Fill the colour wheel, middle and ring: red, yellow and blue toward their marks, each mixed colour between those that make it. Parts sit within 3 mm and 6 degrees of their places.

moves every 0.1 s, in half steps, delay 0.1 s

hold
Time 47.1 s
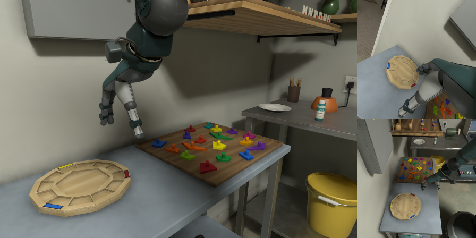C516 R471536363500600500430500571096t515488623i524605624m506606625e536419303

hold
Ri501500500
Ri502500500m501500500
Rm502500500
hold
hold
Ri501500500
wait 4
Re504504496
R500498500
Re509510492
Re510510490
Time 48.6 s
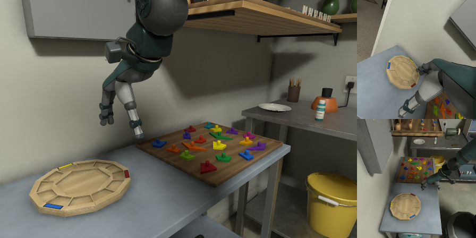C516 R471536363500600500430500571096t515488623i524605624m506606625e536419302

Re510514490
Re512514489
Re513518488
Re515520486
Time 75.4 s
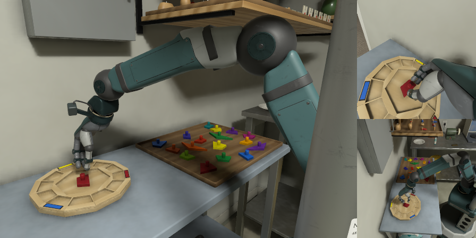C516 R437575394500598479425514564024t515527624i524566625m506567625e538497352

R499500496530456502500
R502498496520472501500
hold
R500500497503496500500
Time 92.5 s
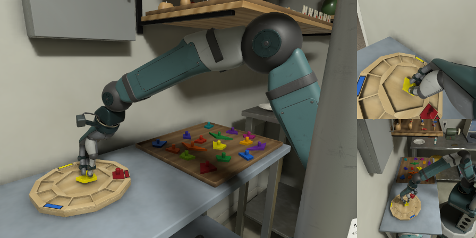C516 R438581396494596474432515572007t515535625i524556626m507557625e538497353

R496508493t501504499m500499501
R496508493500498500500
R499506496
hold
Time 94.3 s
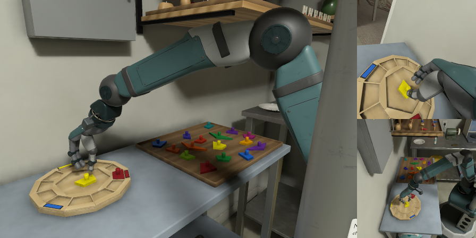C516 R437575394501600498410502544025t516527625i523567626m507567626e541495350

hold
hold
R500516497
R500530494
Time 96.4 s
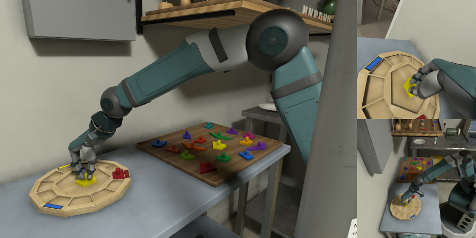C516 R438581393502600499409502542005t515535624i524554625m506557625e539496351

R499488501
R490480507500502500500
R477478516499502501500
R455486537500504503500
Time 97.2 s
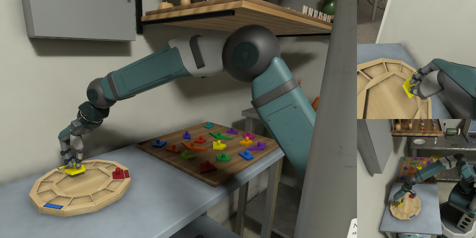C516 R423577405500600498411501546005t515535624i524553625m506557626e526506359

R463506537501504504500
R484502518
hold
hold
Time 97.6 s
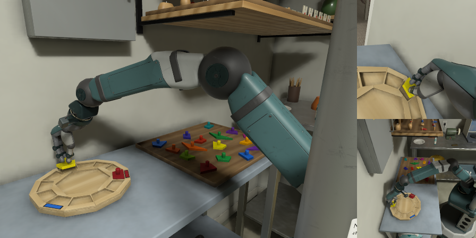C516 R416578412498600498413499549005t515535624i524553625m506557626e521510362

hold
hold
R497506497509486495500
R494512497516474491500
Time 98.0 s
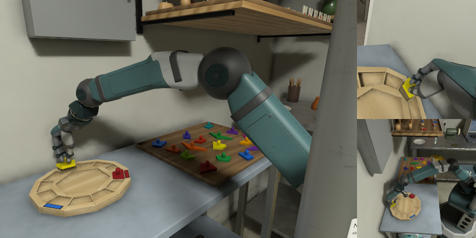C516 R416578412498600499413499548005t515535624i524553625m506557626e522510362

R494516497513480493500
R499514499506492497500
R504508496
R506508495
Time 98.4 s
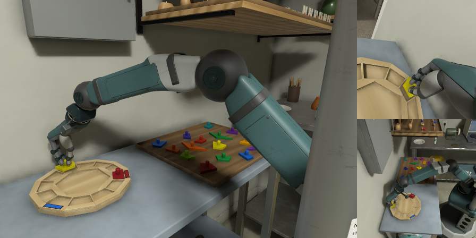C516 R415580411502600506407499537005t515535624i524553625m506557626e520511362

R509504492
R510502490t498504499
R510500490
R507500493500500500500
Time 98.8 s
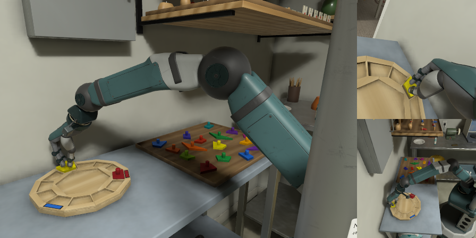C516 R417581410502600506407499537006t515535624i524553625m506557625e522509361

R503504497
R500508500
hold
R500504500
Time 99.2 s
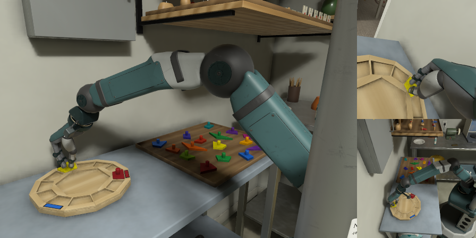C516 R418582409501600506407499537005t514535624i524553625m506557626e522509361

hold
hold
Rt500502500m500498500
Rt500499500m500499500
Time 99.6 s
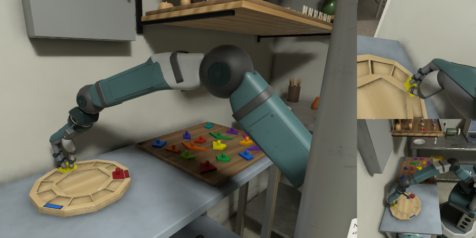C516 R418582410502600506407499537005t514535624i524553625m506558626e522509361

Rt500498500i500502500m500502500
Rt500495500i500505500m500504499
Rt500491500i502513500m500509499
Rt501494500i500512500m500509499
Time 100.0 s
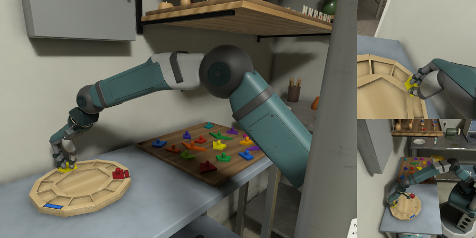C516 R418582409502600506407499537012t514532624i524556625m506561626e522509361

Rm500505500
R500498500i499502500m500501500
R500496500m500499500
R500494500
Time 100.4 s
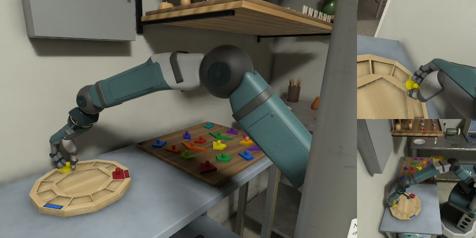C516 R418582409502600506407499537025t515527624i524566625m506567625e522509361

R501484501m500499500
R503468503
R503450509
R502442517500502500500
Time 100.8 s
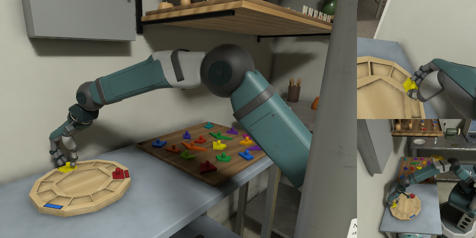C516 R418578410502600506407499537024t515527624i524566625m506566625e523508360

R504450519
R502474511499502499500
hold
R499500501500500500500
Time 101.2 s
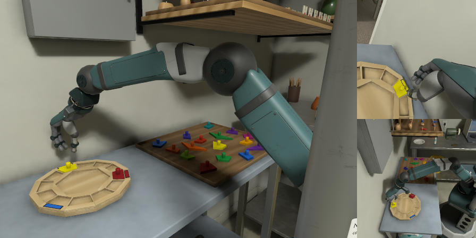C516 R418570412502600506408500538024t515527624i524566625m506566625e523508361

hold
R510500502
R523502504500502500500
R549500509500506500500
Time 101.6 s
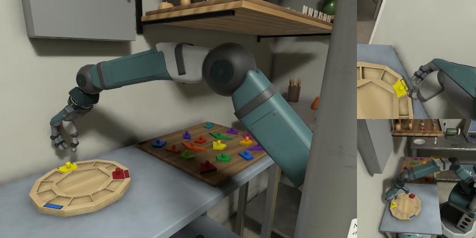C516 R419570413502600507408500538024t515527624i524566625m506566625e525507361

R582498514497512500500
R611496522497516500500
R631500526497518500500
R641504528497520497500
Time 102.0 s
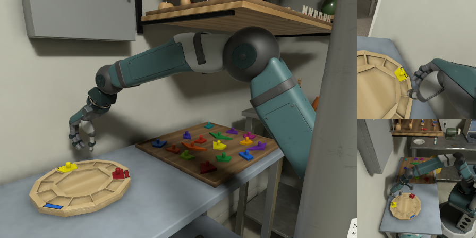C516 R437570416502600505411500546024t515527624i524566625m506566625e539497357

R643504528496522498500
R645500529496524498500
R647498532496526498500
R652498534496528498500
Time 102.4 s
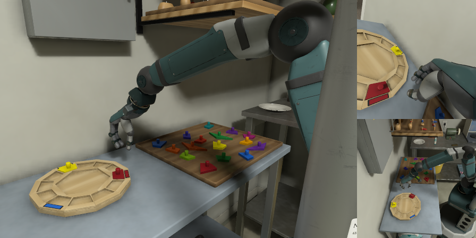C516 R465570421503600503420501560024t515527624i524566625m506566625e556490350

R653498535496530498500
R654496534497532497500
R653496535497534497500
R653498535497536500500
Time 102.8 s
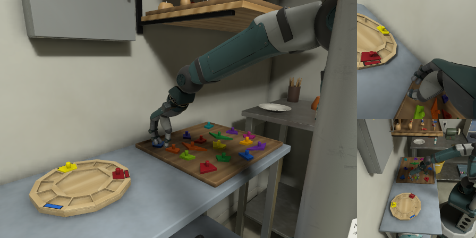C516 R495570426503600500435502576024t515527624i524566625m506566625e569488341

R654500537497538500500
R657502534496540498500
R659504532496540498500
R659506532499542499500
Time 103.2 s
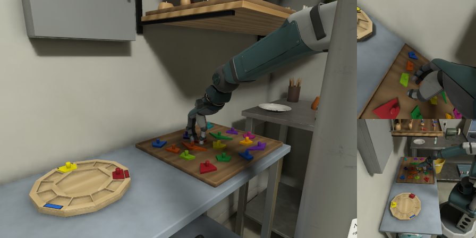C516 R525570432502600497458504591024t515527624i524566625m506566625e574487332

R657506534499542499500
R643506533499540499500
R621506530499532499500
R590504523499524499500
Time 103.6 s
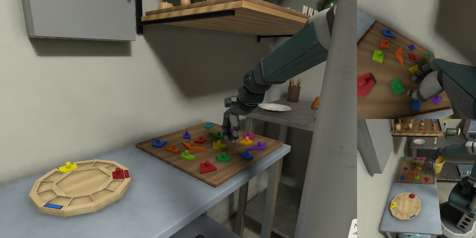C516 R552571438500600495485505599024t515527624i524566625m506566625e574487330

R560502515499514499500
R535500508
R517498503501502499500
hold
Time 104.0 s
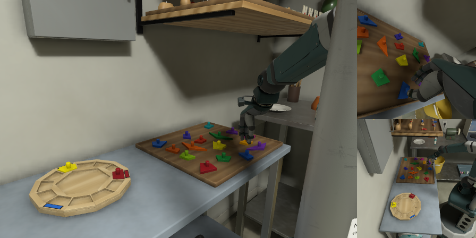C516 R562572440500600494493506600024t515527624i524566625m506566625e573487331

R504500502
hold
R501512501
R500532500
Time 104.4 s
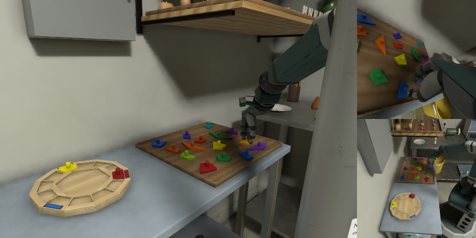C516 R563572440500600495494505600024t515527624i524566625m506566625e573487332

R500546497
R501546499
R503538500
R503530500
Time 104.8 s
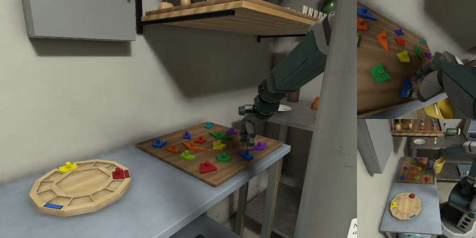C516 R563580440500600495494505600024t515527624i524566625m506566625e573487335

R501520499
hold
hold
hold
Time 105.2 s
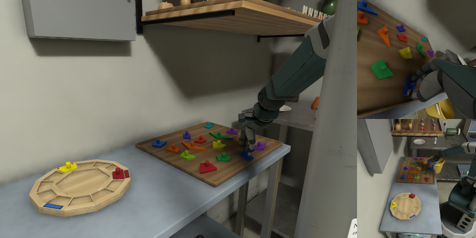C516 R563584440501600495494505600024t515527624i524566625m506566625e573487337

Rt500505500i500496500m500495500
R499500501
Rt500505500i500495500m500495500
Rt500505500i500495500m500495500
Rt500505500i500495500m500495500
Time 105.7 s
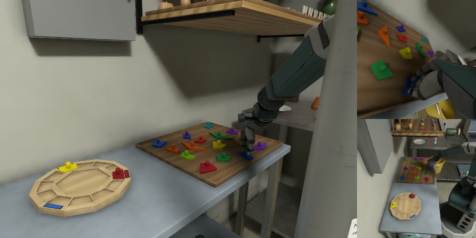C516 R563584440500600495494505600014t515532624i524561625m506561625e573487337

Rt500505500i500495500m500495500
Rt500505500i500495500m500495500
Rt500502499i500499499m500499499
Rt500504498i499499499m500499498
